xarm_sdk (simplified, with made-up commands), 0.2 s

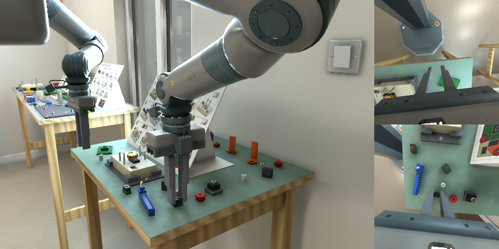R 334 -268 23, -1 -1 -100, 100 -6 -1, 19. L 239 162 56, 0 0 -100, -5 100 0, 28. Base. Camera -1 -801 367, 55 80 -25, 83 -56 0
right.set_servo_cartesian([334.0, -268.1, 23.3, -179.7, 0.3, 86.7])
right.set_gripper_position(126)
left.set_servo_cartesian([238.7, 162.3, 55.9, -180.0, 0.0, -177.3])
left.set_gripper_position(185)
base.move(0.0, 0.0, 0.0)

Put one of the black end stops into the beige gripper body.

right.set_servo_cartesian([333.8, -266.6, 32.6, -179.6, 0.3, 87.4])
right.set_gripper_position(85)
left.set_servo_cartesian([238.6, 162.3, 55.9, -180.0, 0.0, -177.3])
base.move(0.1, -0.1, 0.0)
